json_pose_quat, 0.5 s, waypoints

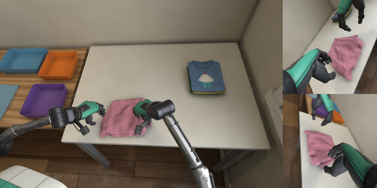R 550 -268 907, -2 -2 -100, 65 76 -3, 37, tips 15 21 124, 21 73 125, 4 73 125, -13 73 122, -28 75 109. L 549 -58 907, 3 -1 -100, -86 51 -3, 37, tips 15 -21 124, 21 -73 125, 4 -73 125, -13 -73 121, -28 -75 109. Base. Camera 213 -348 1642, 54 11 -84, 7 -99 -9
{"right": {"position": [0.550, -0.268, 0.907], "rotation": [0.004, -0.349, -0.937, 0.013], "gripper": 0.037, "thumb": [0.015, 0.021, 0.124], "index": [0.021, 0.073, 0.125], "middle": [0.004, 0.073, 0.125], "ring": [-0.013, 0.073, 0.122], "little": [-0.028, 0.075, 0.109]}, "left": {"position": [0.549, -0.058, 0.907], "rotation": [0.011, -0.494, 0.869, -0.010], "gripper": 0.037, "thumb": [0.015, -0.021, 0.124], "index": [0.021, -0.073, 0.125], "middle": [0.004, -0.073, 0.125], "ring": [-0.013, -0.073, 0.121], "little": [-0.028, -0.075, 0.109]}, "base": [0.000, 0.000, 0.000]}

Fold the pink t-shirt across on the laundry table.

{"right": {"position": [0.533, -0.247, 0.898], "rotation": [0.003, -0.451, -0.892, -0.001], "thumb": [0.015, 0.020, 0.125], "middle": [0.004, 0.072, 0.125]}, "left": {"position": [0.530, -0.065, 0.899], "rotation": [0.006, -0.485, 0.874, -0.001], "thumb": [0.015, -0.020, 0.124]}}
